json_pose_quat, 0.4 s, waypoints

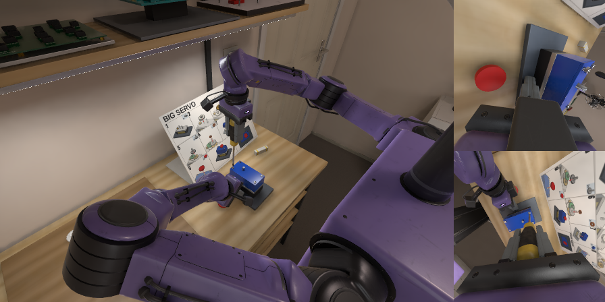R 480 20 1108, 0 0 -100, 100 -6 0, 30. L 418 46 889, 7 -63 -77, 8 -77 64, 0. Base. Camera 108 388 1523, 54 -49 -68, -67 -75 1
{"right": {"position": [0.480, 0.020, 1.108], "rotation": [0.001, 0.728, 0.686, -0.002], "gripper": 0.030}, "left": {"position": [0.418, 0.046, 0.889], "rotation": [0.338, 0.939, 0.051, 0.020], "gripper": 0.000}, "base": [0.000, 0.000, 0.000]}

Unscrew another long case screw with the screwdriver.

{"right": {"position": [0.482, 0.016, 1.110], "rotation": [0.000, 0.975, 0.222, -0.003], "gripper": 0.020}, "left": {"position": [0.418, 0.046, 0.885], "rotation": [0.336, 0.940, 0.051, 0.018]}, "base": [0.000, 0.000, -0.001]}
